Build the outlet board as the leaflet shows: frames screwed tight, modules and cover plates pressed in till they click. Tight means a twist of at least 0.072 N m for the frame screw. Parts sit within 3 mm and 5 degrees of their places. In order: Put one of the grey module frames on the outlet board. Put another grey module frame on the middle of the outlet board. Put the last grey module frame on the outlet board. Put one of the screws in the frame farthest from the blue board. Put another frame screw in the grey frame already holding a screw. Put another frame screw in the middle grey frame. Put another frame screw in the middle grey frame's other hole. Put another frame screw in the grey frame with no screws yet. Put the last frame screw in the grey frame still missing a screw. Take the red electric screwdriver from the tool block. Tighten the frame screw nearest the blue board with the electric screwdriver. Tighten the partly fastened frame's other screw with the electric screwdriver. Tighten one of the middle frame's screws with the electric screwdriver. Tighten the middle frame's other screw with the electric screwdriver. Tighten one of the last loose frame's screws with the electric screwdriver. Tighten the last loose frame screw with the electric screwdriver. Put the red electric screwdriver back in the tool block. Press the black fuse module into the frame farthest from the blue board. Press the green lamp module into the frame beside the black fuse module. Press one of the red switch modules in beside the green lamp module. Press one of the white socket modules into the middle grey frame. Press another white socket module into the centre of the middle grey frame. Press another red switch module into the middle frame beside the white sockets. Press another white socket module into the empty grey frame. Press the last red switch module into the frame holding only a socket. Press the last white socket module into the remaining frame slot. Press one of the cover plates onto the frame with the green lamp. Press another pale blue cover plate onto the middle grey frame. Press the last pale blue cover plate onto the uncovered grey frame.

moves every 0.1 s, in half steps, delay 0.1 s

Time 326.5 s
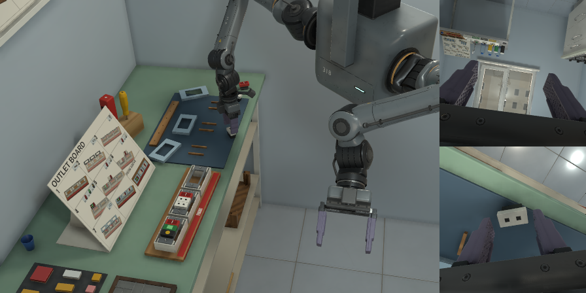C538 R486835710500600500537500407057e507708754 L546743471477550416596500473094e616665506

R500514500
R500508500
R500506500
hold
hold
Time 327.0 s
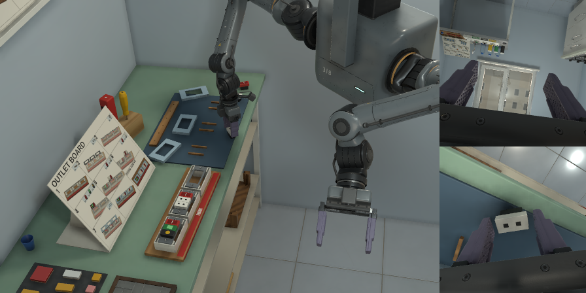C538 R486839710500600500537500407057e504709753 L546743471477550417596500473094e616665506

R500500500500500500460
R500500500500500500460
R500500500500500500460
hold
R500500500500500500460
R500500500500500500490
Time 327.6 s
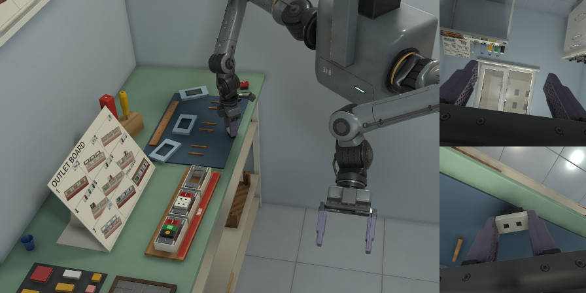C538 R486839710500600500537500407042e504709753 L546743471477550417596500473094e616665506

R500498500500500500490
R500492500500500500490
R500484500
R500472500
R500464500
R500466500
